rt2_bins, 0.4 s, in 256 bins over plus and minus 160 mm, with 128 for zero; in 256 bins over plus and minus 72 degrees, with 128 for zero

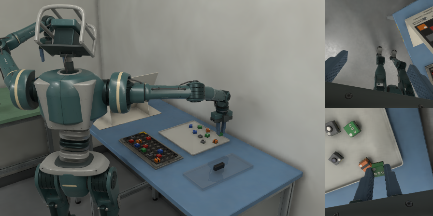R 347 -686 63, -1 -1 -100, 50 -87 0, 20. L 480 250 407, 0 0 -100, 0 -100 0, 110. Base. Camera -1312 -495 910, 92 7 -40, 8 -100 0

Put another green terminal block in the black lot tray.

0 84 200 131 129 128 83 218 128 128 128 128 128 128 0 128 128 128
